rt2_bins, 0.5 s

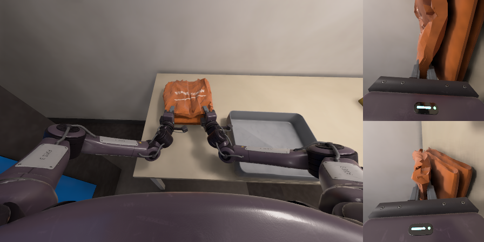R 593 -129 95, 97 13 -20, -20 -3 -98, 15. L 594 49 94, 97 -14 -20, -20 3 -98, 14. Base. Head 0 55. Camera 128 -1 654, 57 0 -82, 0 -100 0

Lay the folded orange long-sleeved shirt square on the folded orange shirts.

0 118 128 118 130 124 130 235 117 128 117 128 125 129 238 128 128 128 128 128
